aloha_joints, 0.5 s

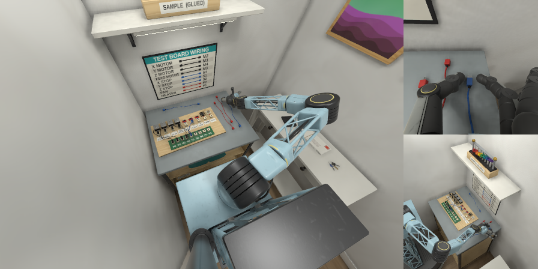R joints 78 82 58 104 11 -25 6, 797 -388 40, 82 -9 -56, -11 -99 0, 25, tips 0 -25 176, 30 124 158, 0 23 178, -30 122 159. Torso joints 612. Base. Camera 4 176 899, 50 -20 -84, -37 -93 0
[1.362, 1.432, 1.007, 1.819, 0.194, -0.433, 0.104, 0.16, 0.000, -0.025, 0.176, 0.030, 0.124, 0.158, 0.000, 0.023, 0.178, -0.030, 0.122, 0.159, 0.612, 0.000, 0.000, 0.000]

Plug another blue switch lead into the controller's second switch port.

[1.365, 1.453, 1.010, 1.815, 0.176, -0.442, 0.103, 0.16, 0.000, -0.025, 0.176, 0.030, 0.125, 0.157, 0.000, 0.023, 0.178, -0.030, 0.125, 0.157, 0.612, 0.000, 0.000, 0.000]
